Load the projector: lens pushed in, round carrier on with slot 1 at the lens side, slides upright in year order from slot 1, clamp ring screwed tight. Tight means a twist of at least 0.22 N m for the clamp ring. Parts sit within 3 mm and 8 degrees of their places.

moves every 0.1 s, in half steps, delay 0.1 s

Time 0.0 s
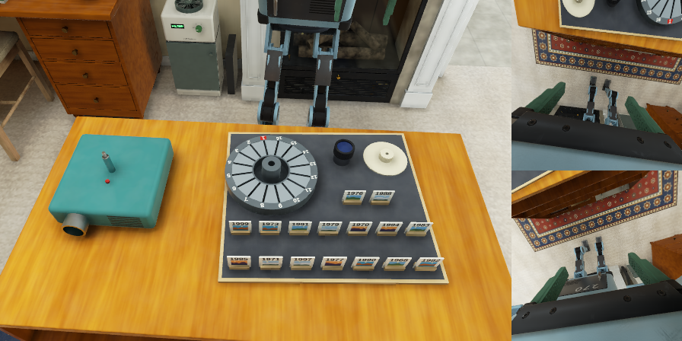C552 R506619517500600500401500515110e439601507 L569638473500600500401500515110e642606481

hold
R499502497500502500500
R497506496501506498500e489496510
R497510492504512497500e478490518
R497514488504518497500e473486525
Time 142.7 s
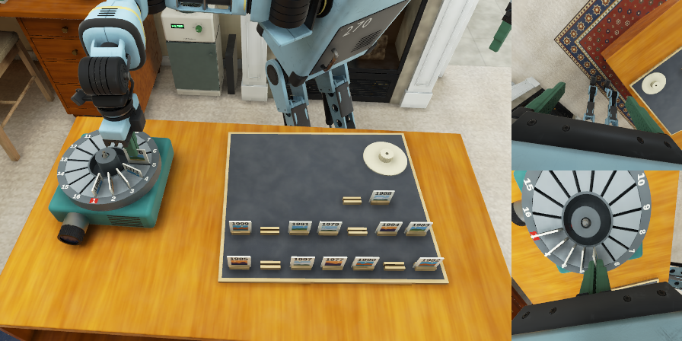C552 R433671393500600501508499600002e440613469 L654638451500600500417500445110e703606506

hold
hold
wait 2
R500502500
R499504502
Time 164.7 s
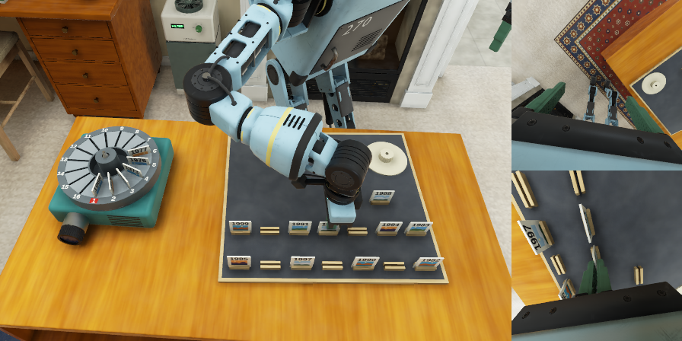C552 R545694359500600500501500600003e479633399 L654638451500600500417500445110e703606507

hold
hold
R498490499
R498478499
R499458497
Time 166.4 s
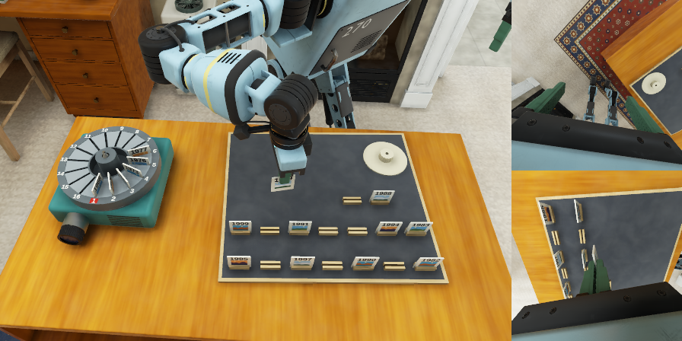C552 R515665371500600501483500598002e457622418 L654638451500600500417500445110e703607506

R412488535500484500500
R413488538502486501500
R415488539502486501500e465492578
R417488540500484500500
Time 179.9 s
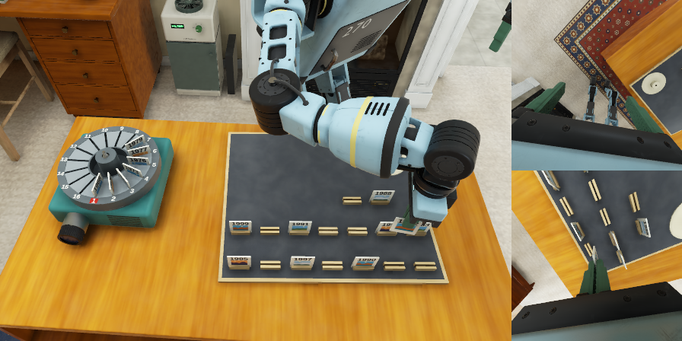C552 R574667346500600499524501597002e513626387 L654638451500600500417500445110e703607506

R417494538502530501500
R417494540502530501500
R415496539502530501500
R415494539502528501500e415488539
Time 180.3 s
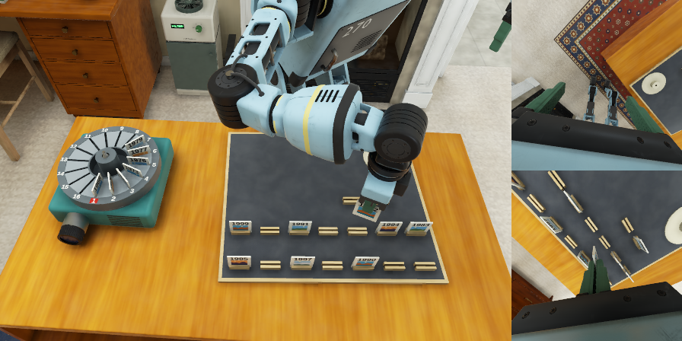C552 R556666354500600500546500589002e494627392 L654638451500600500417500445110e703607506

R414490541502530501500
R415488539501530498500
R416490537501530498500
R414490536502530501500
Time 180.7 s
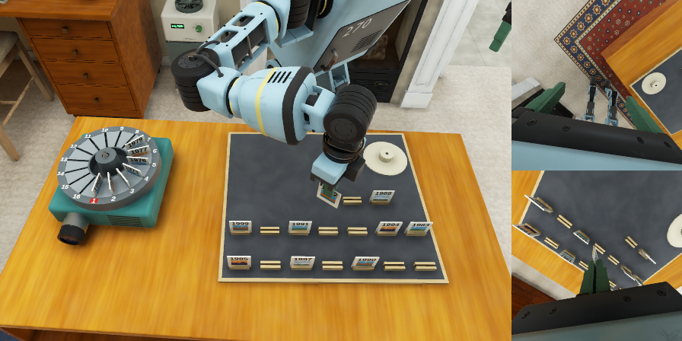C552 R538664362500600500564500577002e476625401 L654638451500600500417500445110e703607506

R409490536502528501500
R411490537502528501500
R410492539502530501500
R411492537502530501500
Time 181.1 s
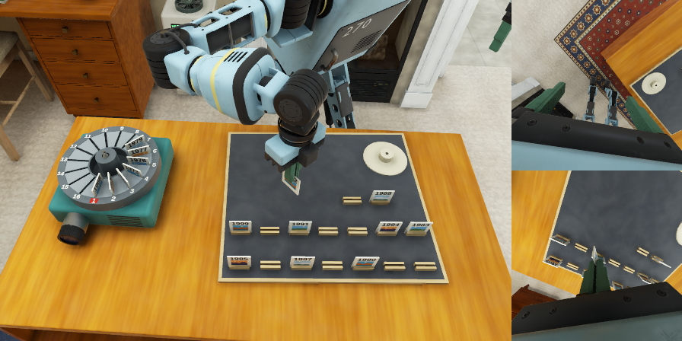C552 R519662370500600500579500561002e460622414 L654638451500600500417500445110e703607506

R411492537500530500500
R411492537500530500500
R410494539500530500500
R411494537502528501500e465492581
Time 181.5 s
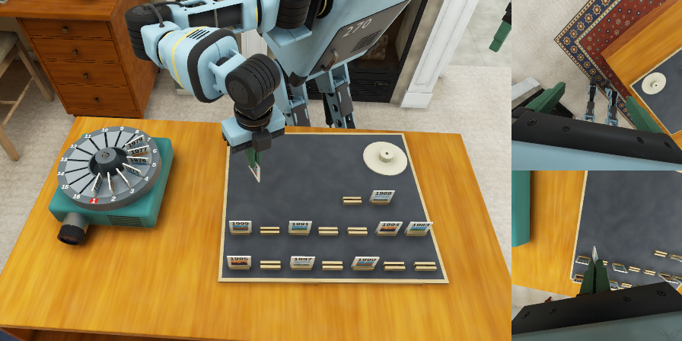C552 R499660378500600500591499541002e449618432 L654638451500600500417500445110e703607506

R414496536502528501500
R414494536500530500500
R415492539500530500500
R415490539500530500500e486496575
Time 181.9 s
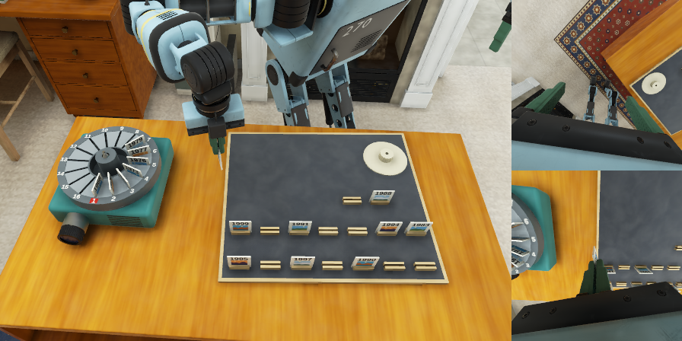C552 R480659386501600501598499520002e442616450 L654638451500600500417500445110e703607506

R416492542502528501500
R414494541501528503500
R414494541499530502500e497500565
R415494539500530500500
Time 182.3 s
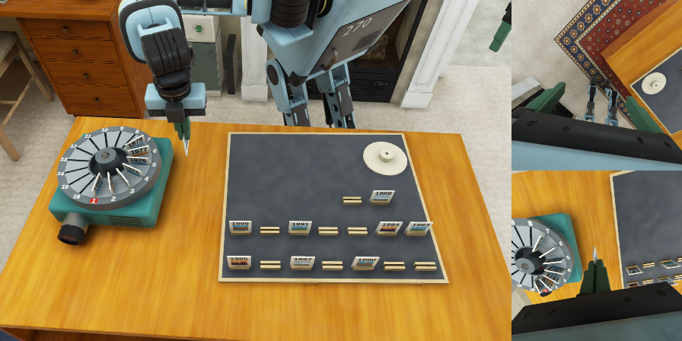C552 R462658395500600501600500499002e440614466 L654638451500600500417500445110e703606506

R416496537500530500500
R415498534502530501500e503498544
R416498533502528501500
R418498532500528500500
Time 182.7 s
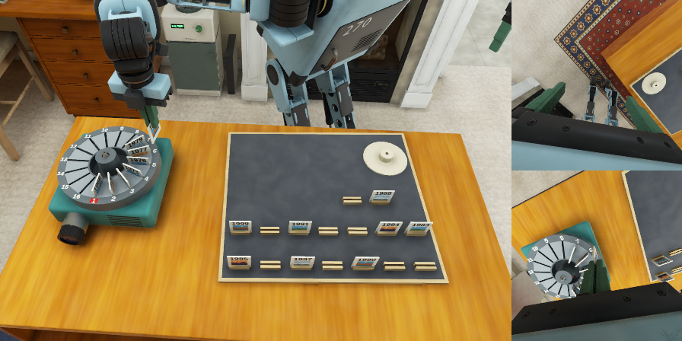C552 R443657403501600501597499476002e440615477 L654638451500600500417500445110e703606507

R417502533499528502500e504502529
R429516532499524502500
R446530525500518500500
R464542514502512501500
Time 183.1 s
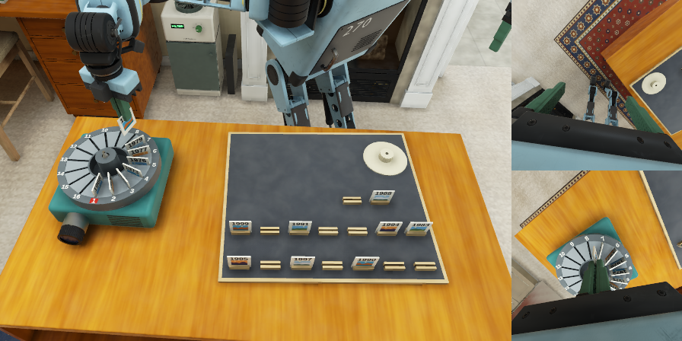C552 R427659410501600500591499458002e441615484 L654638451500600500417500445110e703606506

R482550505
R495542502499502502500e500518504
R499528502
hold
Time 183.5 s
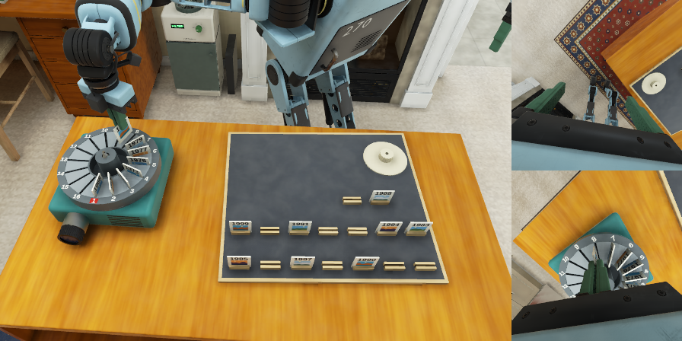C552 R424668411501600501589500455002e441618485 L654638451500600500417500445110e703606506

hold
R500500500
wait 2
R504504500
R506510501
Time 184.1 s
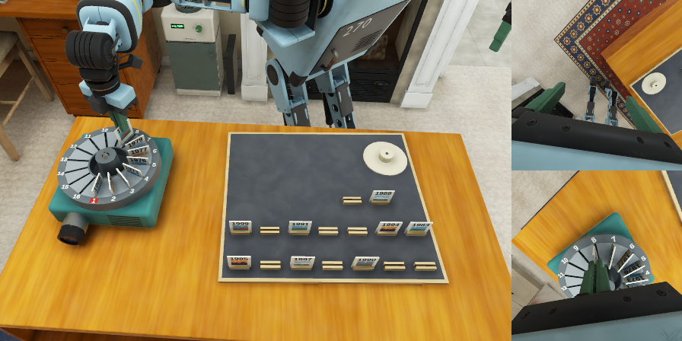C552 R424669411500600500589500455002e441619486 L654638451500600500417500445110e703606506

R504510500
R500506500
hold
R500502500
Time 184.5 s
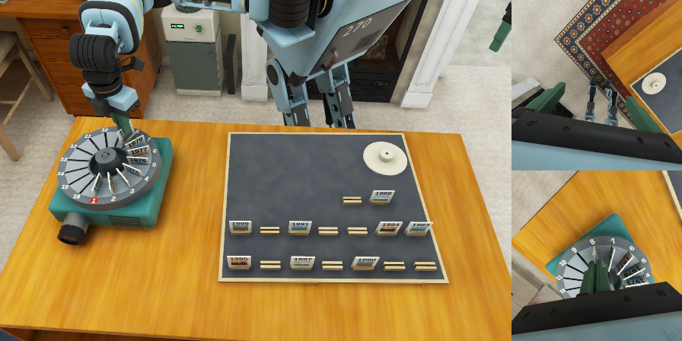C552 R424671411501600501589500455002e441619486 L654638451500600500417500445110e703607506

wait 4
R500502500
R500504500
R500500500
hold
hold
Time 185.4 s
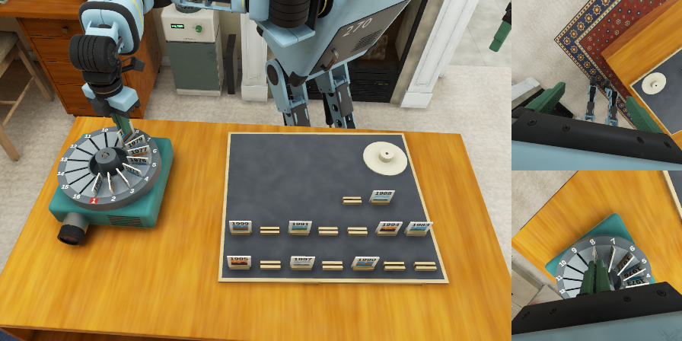C552 R424671411500600501589500455002e441619486 L654638451500600500417500445110e703607506

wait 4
R498500499
hold
R499502497
hold
hold
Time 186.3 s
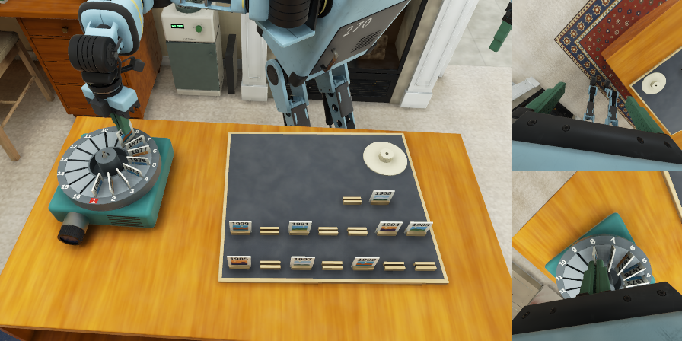C552 R424671411501600500589500455002e441619486 L654638451500600500417500445110e703607506

hold
R500502500
R500504500
R499506502
R501508503
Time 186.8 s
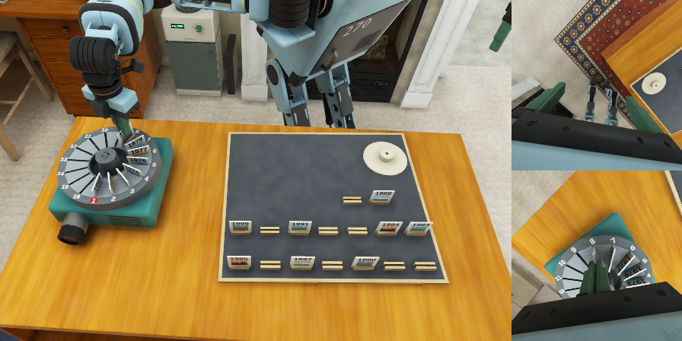C552 R424672411500600500589500455002e441619485 L654638451500600500417500445110e703607506

R501510503
R499510502
R499510502
R500512500
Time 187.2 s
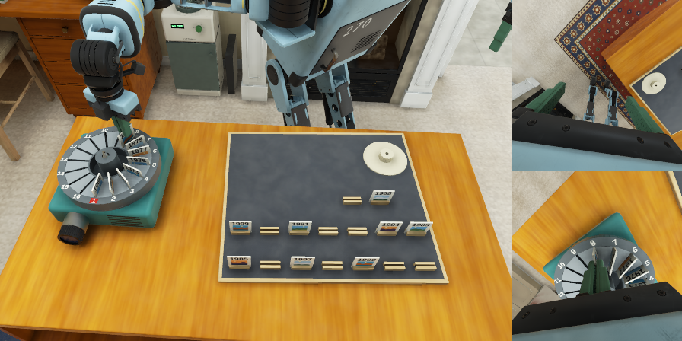C552 R424674411500600501589500455002e441620486 L654638451500600500417500445110e703607506

R500512500
R500512500
R500510500
R500506500
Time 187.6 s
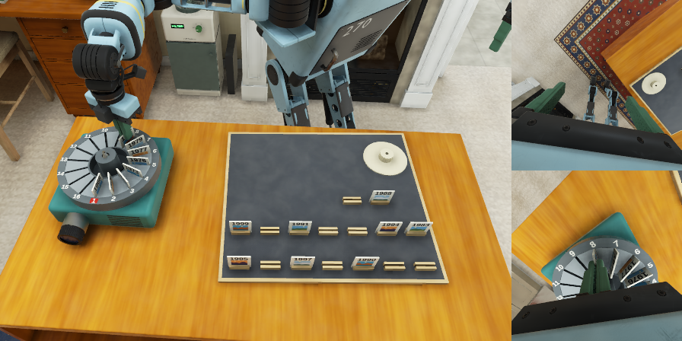C552 R424677411500600501589500455002e441620486 L654638451500600500417500445110e703607506

R501504498
hold
hold
hold
R500500500500500500514
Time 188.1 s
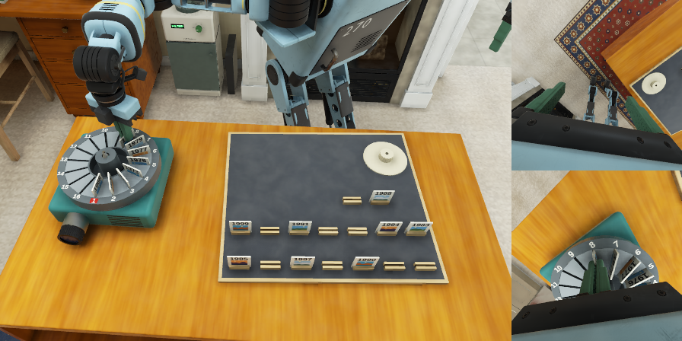C552 R424677411500600500589500455002e441621486 L654638451500600500417500445110e703607506

R500500500500500500508
hold
hold
hold
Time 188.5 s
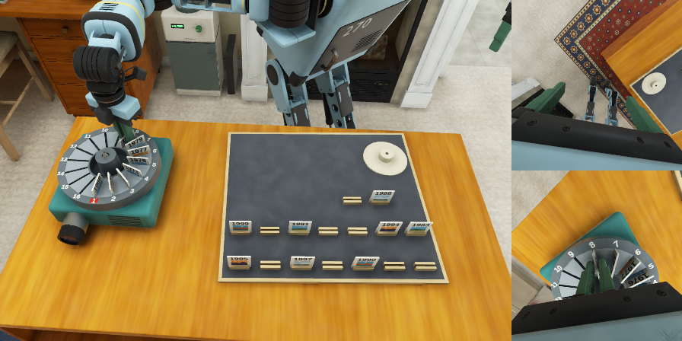C552 R424677411500600500589500455010e441620486 L654638451500600500417500445110e703607506

hold
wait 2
R499490502
R500478500
R501460498e501492498
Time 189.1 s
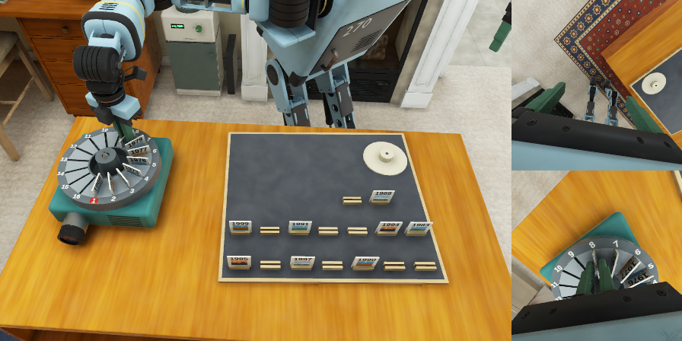C552 R424677411500600501589500455010e441620486 L654638451500600500417500445110e703607506

R506448496500498500500
R521446493500492500500
R542454487500486500504
R561472480500480500500
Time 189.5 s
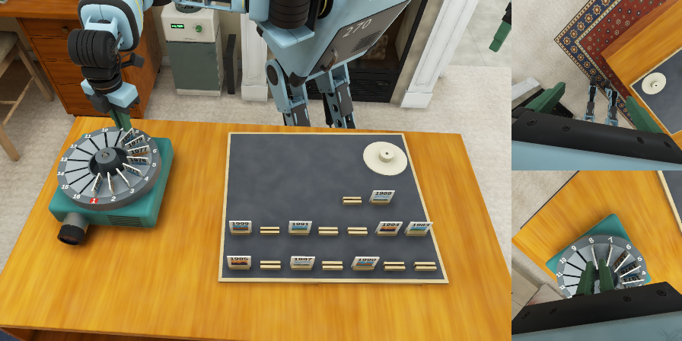C552 R426667410500600500590500457010e441617485 L654638451500600500417500445110e703607506

R574490476501474498500e495502482
R585500472501470498500
R590504470500470500500
R589506472500470500500e496504462
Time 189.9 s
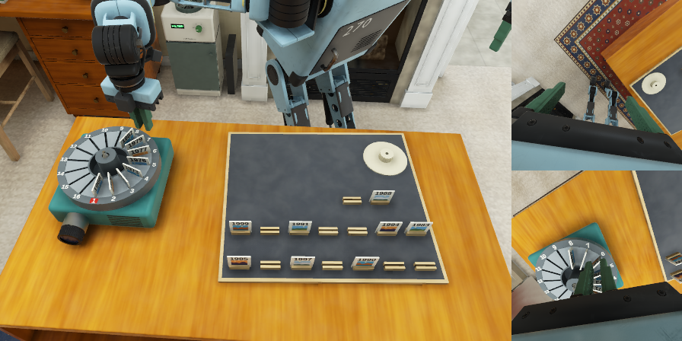C552 R441663405501600500597499474014e440616482 L654638451500600500417500445110e703606506

R588504474500468500500
R589506472501468498500
R590506470501468498504e498504444
R593504469500470500500
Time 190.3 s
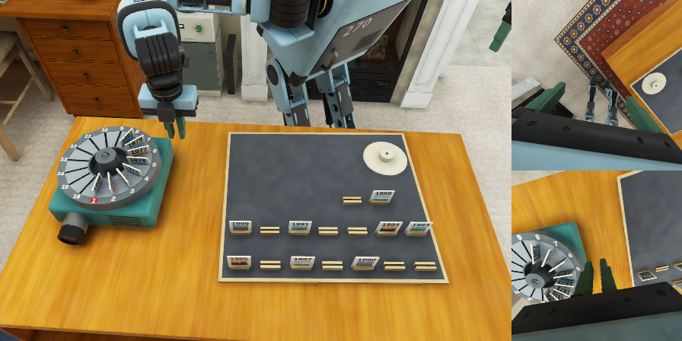C552 R461664399500600501600500497014e439616473 L654638451500600500417500445110e703606506

R595502473500470500500
R595502473501468498500e506506427
R593502472499468497500
R593502472498470499500
